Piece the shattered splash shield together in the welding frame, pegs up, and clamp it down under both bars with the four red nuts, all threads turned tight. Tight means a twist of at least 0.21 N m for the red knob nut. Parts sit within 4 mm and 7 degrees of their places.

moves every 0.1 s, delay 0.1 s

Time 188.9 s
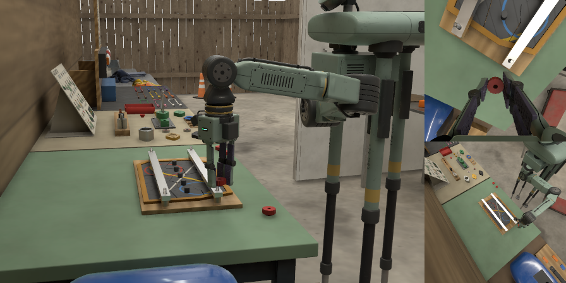C513 R501585524500600500568500574029e586540549

R450500512499463500500
R459501510500470501500
R474502507499480501500
R487503503499489501500
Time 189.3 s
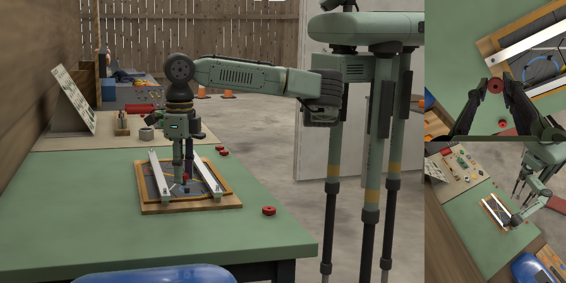C513 R480585530501600500521500598029e566538552

R495505500
R499506500
hold
hold
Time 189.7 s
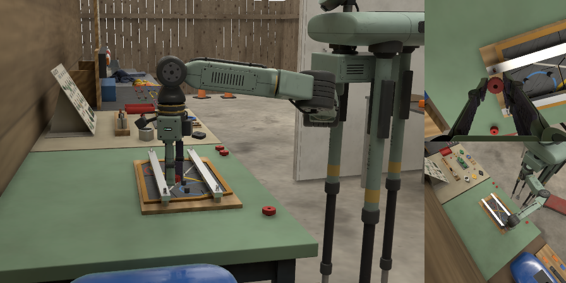C513 R477587530500600499511501599029e563539552

hold
R497501499
R493502500e493497503
R490504501e489499503
R489504501
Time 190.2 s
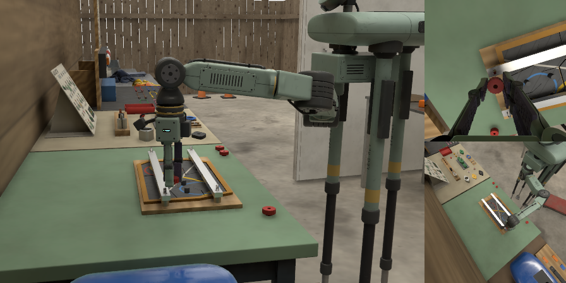C513 R475587530500600500511500599029e562539553

R491504500
R494503500
R498503500
R499503500
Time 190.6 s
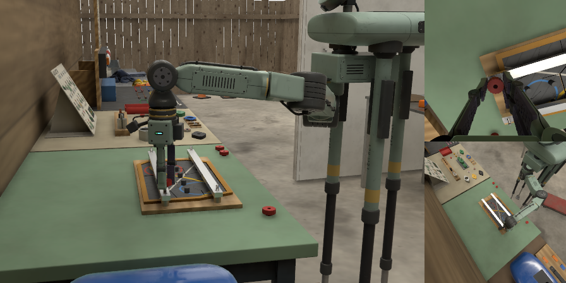C513 R471589531500600500511500599029e558540554

R500504500
R500503500
R500502500
hold
